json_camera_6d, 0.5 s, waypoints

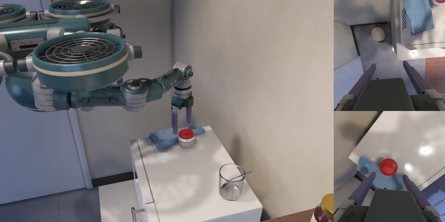R 59 56 1163, 2 85 53, -60 44 -67, 80. L -191 -85 1251, 3 84 54, 25 51 -82, 80. Camera 761, -3 -84 -53
{"right": {"position": [0.059, 0.056, 1.163], "rotation": [0.801, 0.302, -0.517, -0.599, 0.440, -0.669], "gripper": 0.080}, "left": {"position": [-0.191, -0.085, 1.251], "rotation": [0.969, -0.155, 0.194, 0.247, 0.513, -0.822], "gripper": 0.080}}

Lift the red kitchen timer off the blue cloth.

{"right": {"position": [0.074, 0.060, 1.157], "rotation": [0.580, 0.417, -0.700, -0.814, 0.331, -0.478], "gripper": 0.080}, "left": {"position": [-0.192, -0.085, 1.251], "rotation": [0.969, -0.155, 0.193, 0.246, 0.513, -0.822], "gripper": 0.080}}
